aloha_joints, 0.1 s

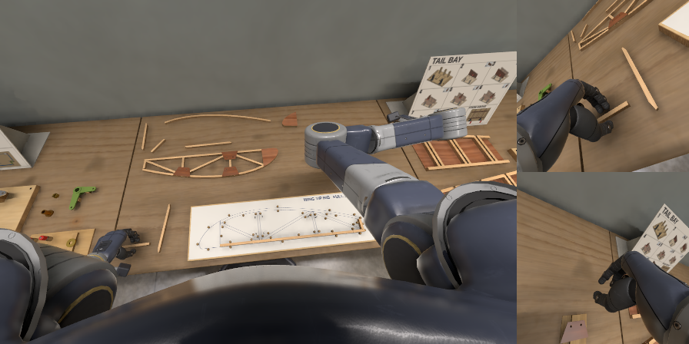R joints -1 60 86 85 -27 -73 -63, 467 -521 153, 0 0 -100, 91 -42 0, 6, tips 15 32 124, 16 62 126, 6 44 75, -10 40 66, -21 39 60. L joints -19 -51 50 103 69 -41 -49, 208 413 19, 0 0 -100, -100 -4 0, 21, tips 15 -29 124, 23 -65 125, 7 -65 125, -10 -40 66, -21 -39 60. Torso joints 735. Base. Head -6 63. Camera 95 -6 716, 45 -5 -89, -10 -100 0
[-0.337, -0.890, 0.877, 1.790, 1.201, -0.711, -0.860, 0.22, 0.015, -0.029, 0.124, 0.023, -0.065, 0.125, 0.007, -0.065, 0.125, -0.010, -0.040, 0.066, -0.021, -0.039, 0.060, -0.011, 1.044, 1.499, 1.491, -0.473, -1.267, -1.100, 0.06, 0.015, 0.032, 0.124, 0.016, 0.062, 0.126, 0.006, 0.044, 0.075, -0.010, 0.040, 0.066, -0.021, 0.039, 0.060, 0.735, 0.000, 0.000, 0.000, -0.099, 1.099]

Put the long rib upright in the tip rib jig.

[-0.341, -0.882, 0.874, 1.779, 1.201, -0.705, -0.866, 0.22, 0.015, -0.029, 0.124, 0.023, -0.065, 0.125, 0.007, -0.065, 0.125, -0.010, -0.040, 0.065, -0.021, -0.039, 0.060, -0.011, 1.045, 1.499, 1.491, -0.473, -1.267, -1.100, 0.06, 0.015, 0.032, 0.124, 0.015, 0.062, 0.126, 0.006, 0.044, 0.075, -0.010, 0.040, 0.065, -0.021, 0.039, 0.059, 0.735, 0.000, 0.000, 0.000, -0.099, 1.099]
